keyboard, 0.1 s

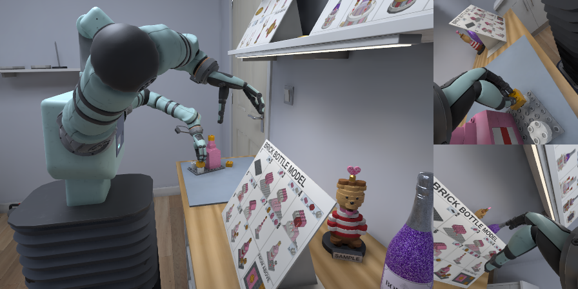R 54 120 643, 21 95 -23, 97 -23 -7, 81, tips 13 -10 103, 18 89 104, 3 89 105. L -84 423 1178, -1 100 0, -53 0 85, 9, tips 13 -28 105, 18 -49 106, 4 -50 105. Base. Camera 504, 0 29 96, 100 2 0

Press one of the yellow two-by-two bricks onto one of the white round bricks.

L> x9 thumb 0 -2 0 index 0 2 0 middle 0 2 0
